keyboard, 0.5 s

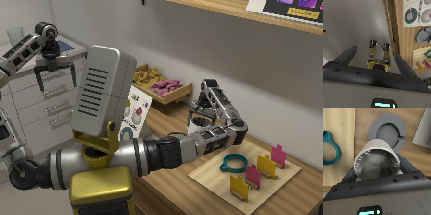R 126 896 1339, -20 98 -6, -89 -16 43, 97. L -420 564 1171, 0 100 0, 98 0 18, 110. Base. Camera 1026, -3 50 86, 100 6 0

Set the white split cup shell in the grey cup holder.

R> a65 f7 s12 i5 q19 l8 x10
